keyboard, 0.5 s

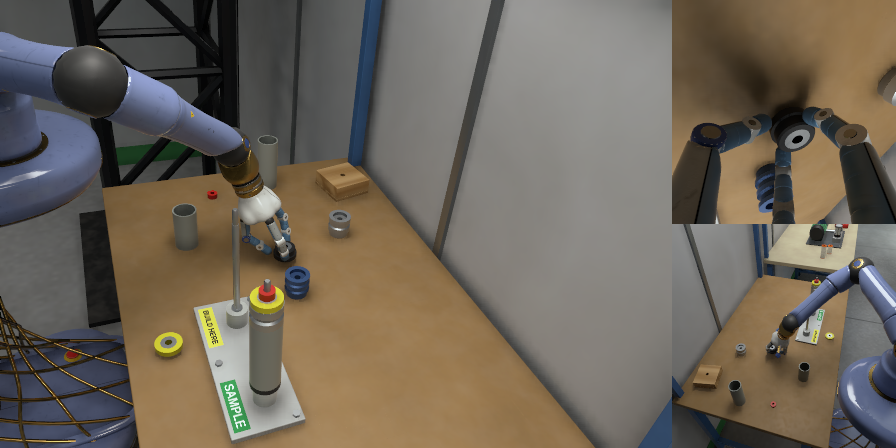R -61 757 964, 37 93 1, 93 -37 1, 40, tips 0 -23 147, 27 15 153, -27 15 153. Base. Camera 791, 5 58 81, 100 -9 0

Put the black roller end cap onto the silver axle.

> a9 r104 s28 x16
